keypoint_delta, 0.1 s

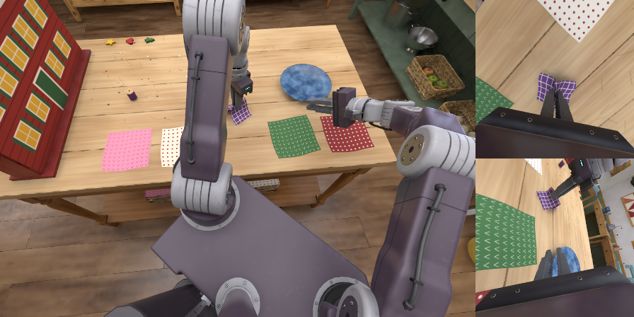R 253 605 507, -58 56 59, -23 -81 54, 12. L -3 648 541, 0 100 0, -59 0 81, 7. Camera 698, 0 90 44, 100 0 0

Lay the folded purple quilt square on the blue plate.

R500500500500500500500500500 L500490500503500497497500504
